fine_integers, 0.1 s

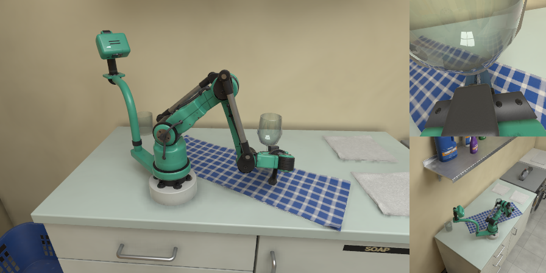R 290 -125 70, 57 72 -39, 78 -62 0, 7. Camera -315 -536 484, 57 69 -44, 77 -64 -2
29035,-12466,7047,-20522,-9940,-13616,683

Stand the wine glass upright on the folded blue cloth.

29032,-12570,5748,-20517,-9964,-13594,0
